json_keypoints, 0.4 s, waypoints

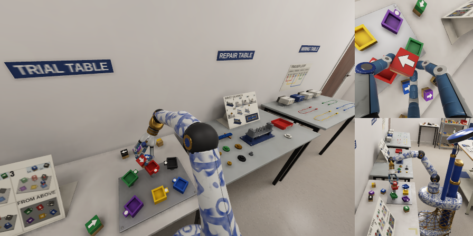R 514 224 170, -22 51 -83, 79 59 15, 36, tips 0 -52 148, 13 5 147, -11 5 146. Base. Camera 28 130 678, 84 -20 -50, -23 -97 0
{"arm": {"points": [540.0, 162.6, 270.5, 491.9, 207.2, 166.2, 536.4, 240.1, 174.8], "thumb": [0.0, -52.3, 147.8], "index": [12.8, 4.9, 146.6], "middle": [-10.7, 5.4, 146.0]}, "base": [0.0, 0.0, 0.000]}

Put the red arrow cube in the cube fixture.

{"arm": {"points": [563.6, 119.9, 248.5, 502.3, 182.8, 164.1, 537.9, 204.2, 164.4], "thumb": [0.0, -47.3, 147.7], "index": [11.8, 1.9, 145.7], "middle": [-9.6, 2.5, 144.8]}, "base": [0.0, -0.1, 0.000]}
